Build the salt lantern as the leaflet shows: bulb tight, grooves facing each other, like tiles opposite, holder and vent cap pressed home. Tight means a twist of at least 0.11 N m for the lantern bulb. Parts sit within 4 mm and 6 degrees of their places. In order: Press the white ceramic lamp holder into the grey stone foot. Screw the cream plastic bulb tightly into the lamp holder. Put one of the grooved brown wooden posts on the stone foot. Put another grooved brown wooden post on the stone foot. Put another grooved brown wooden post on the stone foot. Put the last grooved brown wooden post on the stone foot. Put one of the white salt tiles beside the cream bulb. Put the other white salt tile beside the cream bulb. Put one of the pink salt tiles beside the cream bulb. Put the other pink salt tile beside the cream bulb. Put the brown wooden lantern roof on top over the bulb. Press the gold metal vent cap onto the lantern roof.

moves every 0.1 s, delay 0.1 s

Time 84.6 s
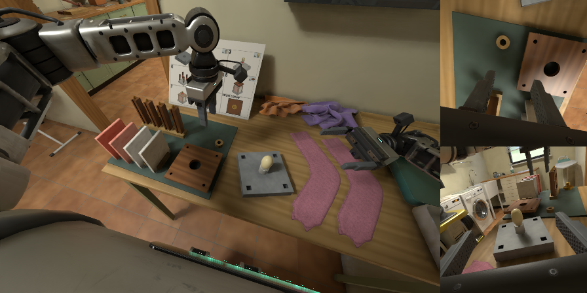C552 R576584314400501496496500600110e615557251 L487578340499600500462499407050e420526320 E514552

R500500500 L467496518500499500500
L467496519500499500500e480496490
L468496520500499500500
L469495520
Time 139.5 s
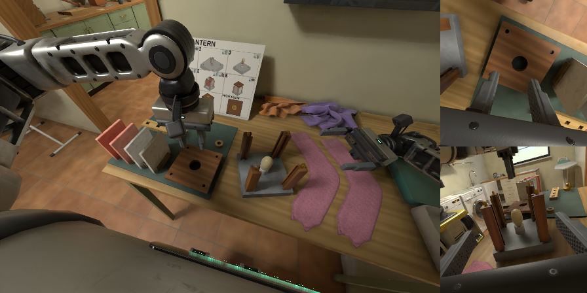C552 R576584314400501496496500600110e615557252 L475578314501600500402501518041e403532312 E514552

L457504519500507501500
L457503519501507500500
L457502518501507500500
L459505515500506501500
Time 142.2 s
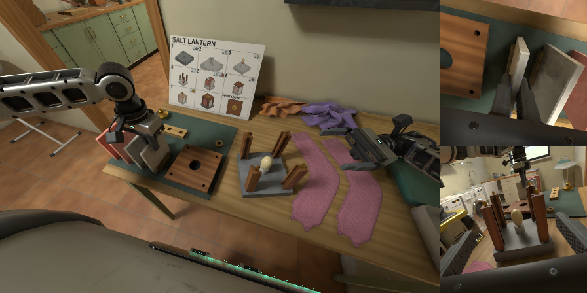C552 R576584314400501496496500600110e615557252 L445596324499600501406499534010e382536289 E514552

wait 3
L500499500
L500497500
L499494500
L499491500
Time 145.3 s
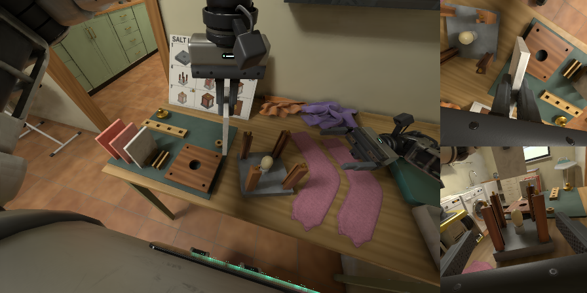C552 R576584314400501496496500600110e615557252 L502552314499600500400499502010e430511320 E514552

L531500493500496500500
L530499494500496499500
L524502496500497499500
L515505497500498500500
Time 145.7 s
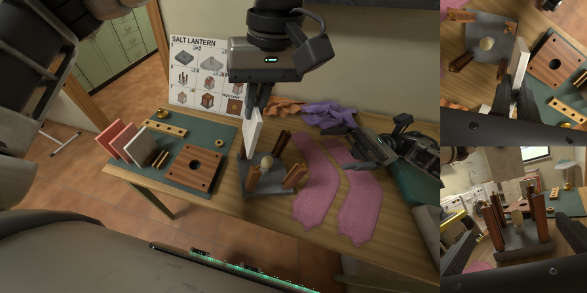C552 R576584314400501496496500600110e615557252 L516552311499600500400500496010e444509321 E514552

L507507499
L503507500
L501505500
L501502500
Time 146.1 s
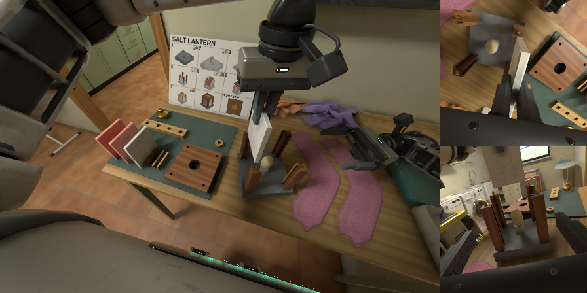C552 R576584314400501496496500600110e615557252 L519556311499600500400499495010e449510321 E514552

hold
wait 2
L500500500
L500501501
L500503501
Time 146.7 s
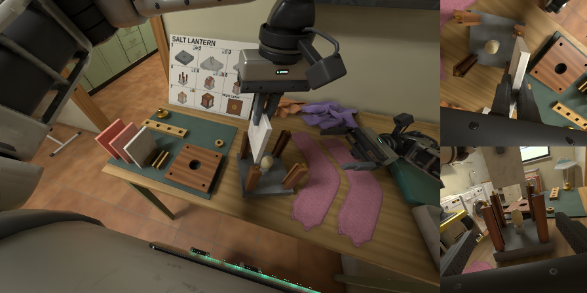C552 R576584314400501496496500600110e615557252 L519556311499600500400499495010e449511321 E514552

L500504501
L500504501
L500504501500500499500
L500503501
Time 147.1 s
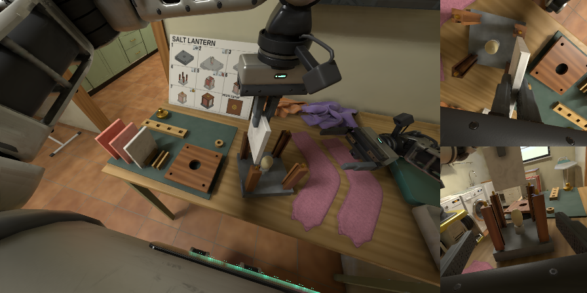C552 R576584314400501496496500600110e615557252 L519558311499600500400499495010e449512321 E514552

hold
L501500500
hold
hold
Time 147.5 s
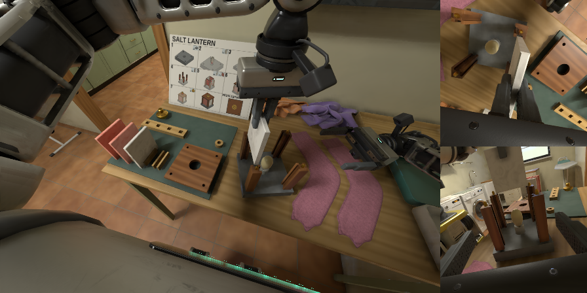C552 R576584314400501496496500600110e615557252 L519559312500600500400500495010e448512322 E514552

hold
L500499499
L499500498
hold
hold
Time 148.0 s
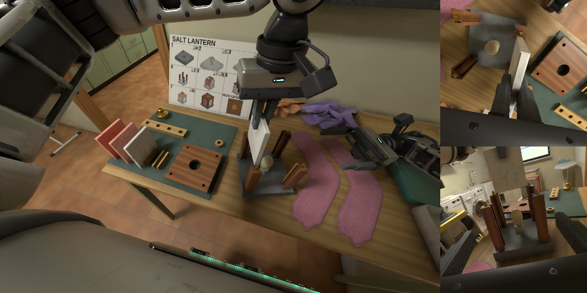C552 R576584314400501496496500600110e615557252 L519559311500600500400500495010e448512322 E514552

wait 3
L500501500
L500502499
L500503499
L500502500
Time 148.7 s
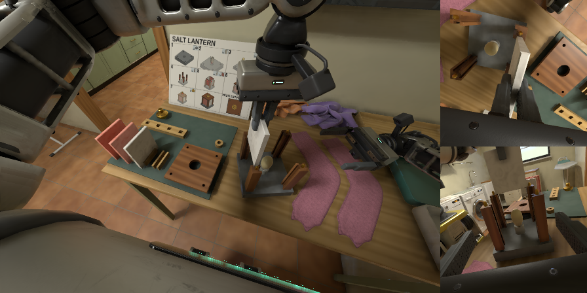C552 R576584314400501496496500600110e615557252 L519560311500600500400500495010e448513322 E514552

L500501501
hold
hold
hold
L500501500
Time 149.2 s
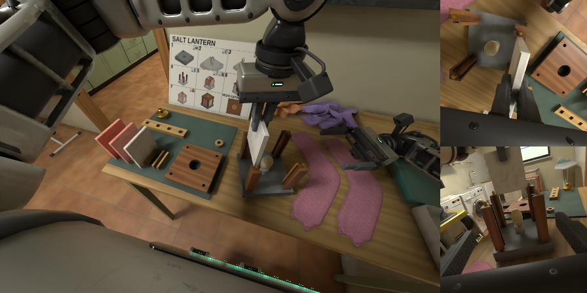C552 R576584314400501496496500600110e615557252 L519561311500600500400500495010e448513322 E514552

L500503500
L500506500
L500509500e500501500
L500512500
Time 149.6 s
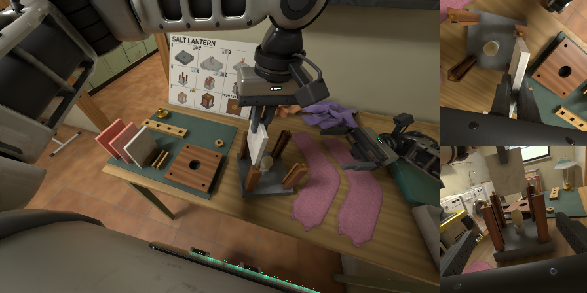C552 R576584314400501496496500600110e615557252 L519563311500600500400500495010e448514322 E514552

L500514500
L500515500
L500515500
L500515500
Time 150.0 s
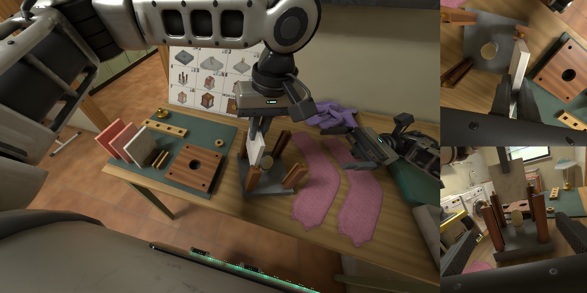C552 R576584314400501496496500600110e615557251 L519570311500600500400500495010e448517322 E514552

L500515500
L500515500
L500514501
L500513500
